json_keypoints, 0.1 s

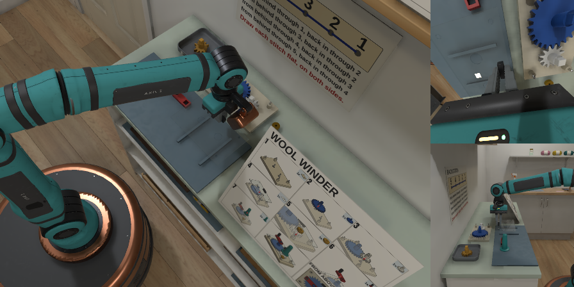R 619 67 74, 0 0 -100, 90 43 0, 12. Base. Camera 410 -445 1001, 16 41 -90, 96 -28 4
{"arm": {"points": [619.1, 66.7, 194.1, 604.6, 59.6, 74.1, 633.5, 73.5, 74.0]}, "base": [0.0, 0.0, 0.000]}

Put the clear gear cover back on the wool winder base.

{"arm": {"points": [666.8, 99.2, 218.7, 657.6, 94.7, 98.7, 675.8, 103.5, 98.7]}, "base": [0.1, -0.2, 0.000]}
